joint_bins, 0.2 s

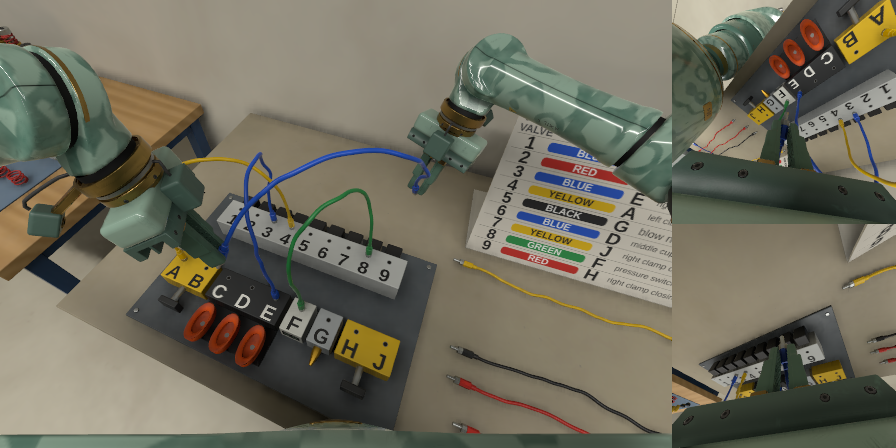R joints 77 32 -74 76 125 -105 -66, 519 -153 165, -14 29 -95, -64 -75 -14, 11. L joints 78 57 -69 134 127 -100 28, 322 152 252, -5 -35 -94, 98 18 -12, 11. Torso joints 413. Base. Head 0 53. Camera 117 1 582, 60 0 -80, 0 -100 0

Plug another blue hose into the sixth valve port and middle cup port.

134 104 125 97 158 114 137 0 81 146 139 129 91 171 76 0 128 128 128 128 128 128
